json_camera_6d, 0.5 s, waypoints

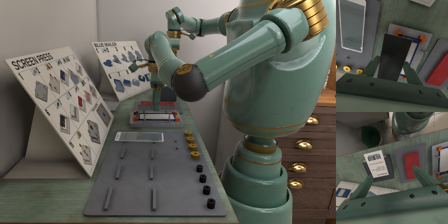R 21 -221 1169, -5 95 31, 5 31 -95, 110. L -43 -27 898, -5 95 30, -10 -31 95, 66. Base. Camera 334, 5 -95 -31
{"right": {"position": [0.021, -0.221, 1.169], "rotation": [0.998, 0.029, 0.064, 0.052, 0.313, -0.948], "gripper": 0.110}, "left": {"position": [-0.043, -0.027, 0.898], "rotation": [-0.993, -0.011, -0.114, -0.105, -0.307, 0.946], "gripper": 0.066}, "base": [0.000, 0.000, 0.000]}

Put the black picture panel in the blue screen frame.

{"right": {"position": [0.021, -0.221, 1.168], "rotation": [0.998, 0.030, 0.064, 0.052, 0.312, -0.949], "gripper": 0.110}, "left": {"position": [-0.039, -0.009, 0.945], "rotation": [-0.993, -0.013, -0.120, -0.110, -0.315, 0.943], "gripper": 0.064}, "base": [0.000, 0.000, 0.000]}
